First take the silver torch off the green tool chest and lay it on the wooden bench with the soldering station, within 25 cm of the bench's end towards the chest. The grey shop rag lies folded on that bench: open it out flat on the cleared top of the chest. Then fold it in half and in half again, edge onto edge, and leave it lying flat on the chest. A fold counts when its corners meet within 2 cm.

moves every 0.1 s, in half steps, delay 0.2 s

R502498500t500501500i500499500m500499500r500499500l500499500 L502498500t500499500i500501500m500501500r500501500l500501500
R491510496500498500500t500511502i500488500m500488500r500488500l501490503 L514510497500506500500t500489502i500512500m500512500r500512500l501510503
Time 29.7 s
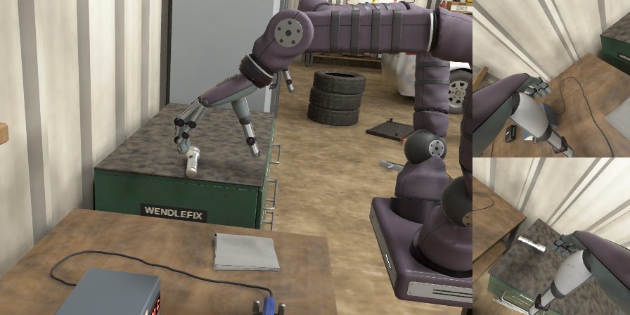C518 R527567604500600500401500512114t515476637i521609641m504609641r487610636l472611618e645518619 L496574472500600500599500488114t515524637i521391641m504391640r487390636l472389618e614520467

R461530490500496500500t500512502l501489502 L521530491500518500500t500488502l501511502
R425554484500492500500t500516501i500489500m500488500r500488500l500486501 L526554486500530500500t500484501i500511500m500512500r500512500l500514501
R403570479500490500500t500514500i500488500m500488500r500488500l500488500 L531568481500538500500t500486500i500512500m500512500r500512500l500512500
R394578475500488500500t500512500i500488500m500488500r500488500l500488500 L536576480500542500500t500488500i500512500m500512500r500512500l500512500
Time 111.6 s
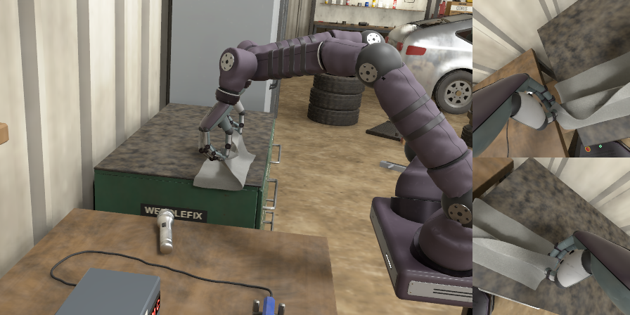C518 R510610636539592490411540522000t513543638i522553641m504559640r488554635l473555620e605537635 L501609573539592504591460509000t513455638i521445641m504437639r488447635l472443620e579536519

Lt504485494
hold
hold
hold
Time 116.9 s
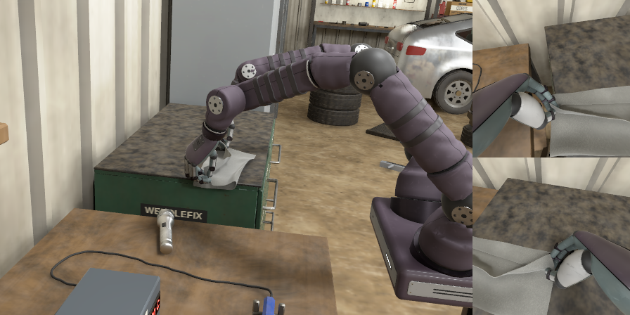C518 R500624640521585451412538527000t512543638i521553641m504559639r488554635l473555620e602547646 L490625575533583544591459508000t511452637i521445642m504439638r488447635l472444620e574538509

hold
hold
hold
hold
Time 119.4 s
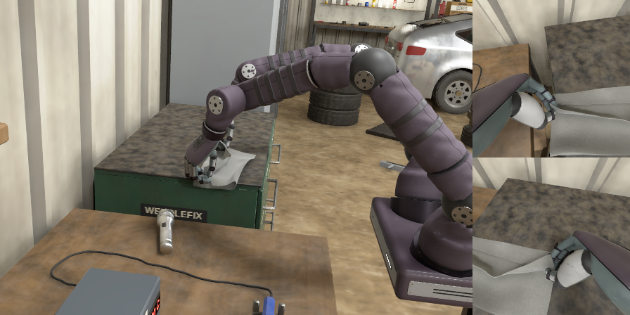C518 R500624640521585451412538527000t512543638i521553641m504559639r488554635l473555620e602547646 L490625575533583544591459508000t511452637i521445642m504439638r488447635l472444620e574538509

hold
hold
hold
hold
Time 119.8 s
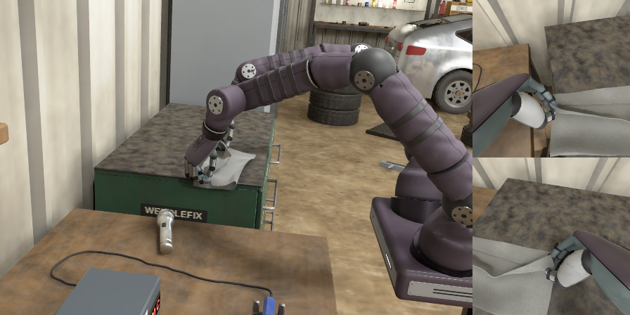C518 R500624640521585451412538527000t512543638i521553641m504559639r488554635l473555620e602547646 L490625575533583544591459508000t511452637i521445642m504439638r488447635l472444620e574538509

hold
hold
R505494497503508495500 L508492498497490495500
R509488496506518488500 L514486499492480490500
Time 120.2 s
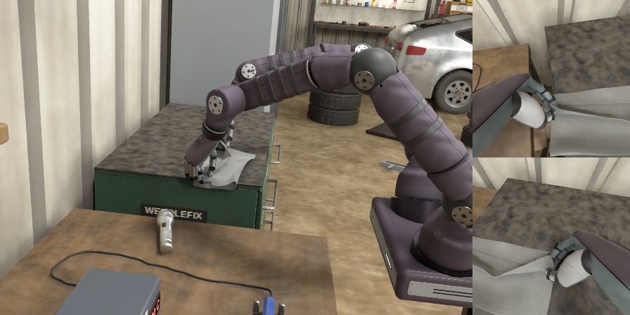C518 R500624640521585451412538527000t512543638i521553641m504559639r488554635l473555620e602547646 L490625575533583544591459508000t511452637i521445642m504439638r488447635l472444620e574538509

R511482495509528484500 L518480500488472484500
R513480495510534481500 L520478500486466483500
R513482495510536479500 L522480497486464483500
R513480495510536479500 L522480499485464481500
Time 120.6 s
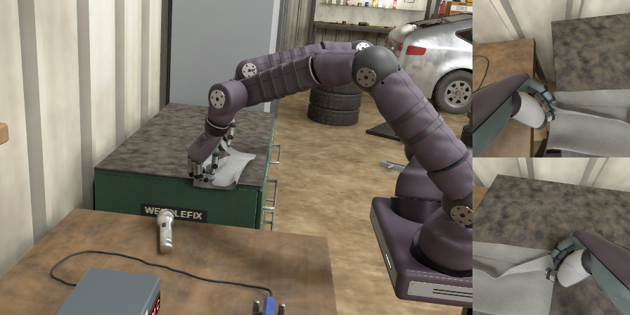C518 R501623640521585451418542538000t512543638i521553641m504559639r488554635l473555620e602545643 L492623575534583544587454520000t511452637i521445642m504439638r488447635l472444620e575537511

R513480495510536479500t504505499i499494498 L522480499485464481500
R513480495510534479500t504507498m500499500 L520480500485464481500
R513482495510534479500t504510497i499492497 L518480498485464481500
R513482495510534479500t504512495i499490496m500498499r500499500 L516480498485464481500
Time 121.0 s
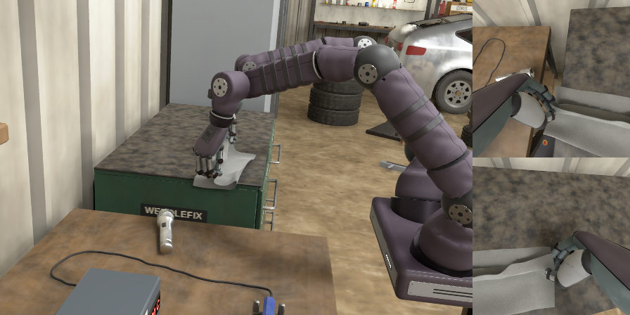C518 R503620639521585451434549556000t512543638i521553641m504559639r488554635l473555620e602541638 L496619575533583544574448542000t511452637i521445642m504439638r488447635l472444620e578537517

R513482493510534479500t504510496i499491496l500499500 L514482499485466481500
R513482493510534479500t503504499i499494498m500500501e482502485 L515484501485466481500
R511484493508530482500t503505498i499493497m500500501 L512484497486470483500
R511486495507526484500 L510486498489474486500
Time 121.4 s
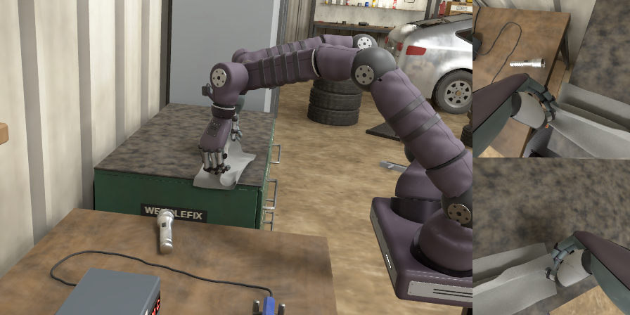C518 R505617638521585451453553571000t513544638i522553641m504558639r488553635l473554620e600540634 L498616575533583544558445561000t511452637i521445642m504439638r488447635l472444620e578539522

R507490496504516491500t503505498m500500499 L508490498494482491500
Rt503505499i499494498
L503498497500498498500
hold
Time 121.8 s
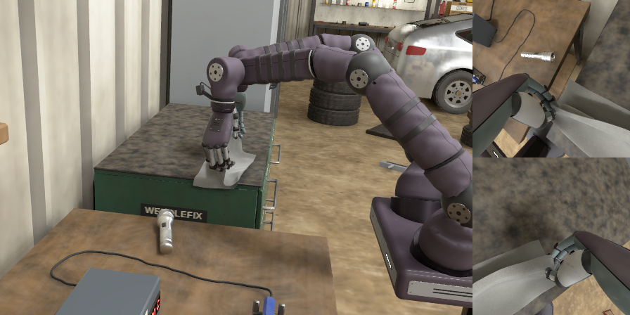C518 R507615638521585451468553578000t512544638i522553641m504558640r488553635l473554620e598540632 L499614575533584544544445571000t511452637i521445642m504439638r488447635l472444620e576542526

hold
hold
hold
hold
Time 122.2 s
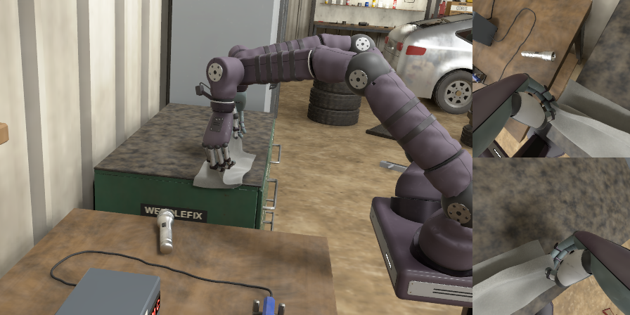C518 R507615638521585451468553578000t512544638i522553641m504559639r488553635l473554620e598540632 L499615575533584544543445572000t511452636i521445642m504439638r488447635l472444620e576542526

hold
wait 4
R493510497 L496512499
R485524499 L488528501
R477536499 L478540501
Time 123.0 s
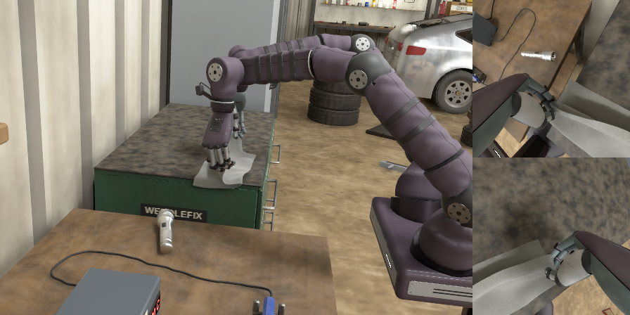C518 R507615638521585451468553578000t512544638i522553641m504559639r488553635l473554620e597540632 L499615575533584544543445572000t511452636i521445642m504439638r488447635l472444620e576542526

R474538502 L473542500
R477536499 L475538499
R482528500 L479532499
R489518498 L487520499
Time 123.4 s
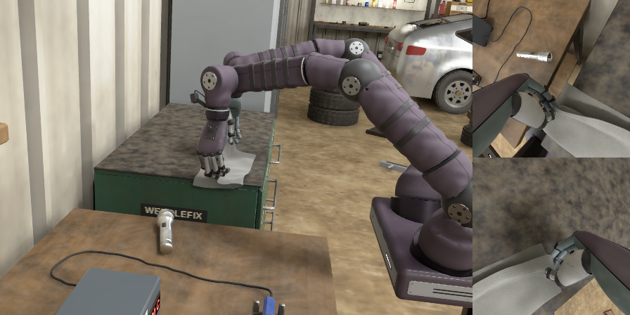C518 R502622639521585451468553578000t512544638i522553641m504559639r488553635l473554620e593544633 L495622576534584544543445572000t511452636i521445642m504439638r488447635l472444620e572548528

hold
hold
hold
hold
